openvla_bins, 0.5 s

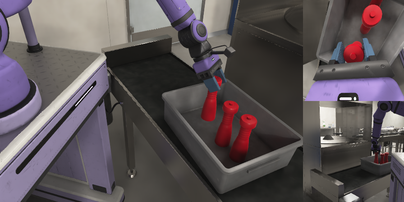R 225 -58 849, 48 85 22, -56 49 -67, 47. Camera 654, 0 -80 -60

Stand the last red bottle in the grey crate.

127 152 146 128 128 128 102
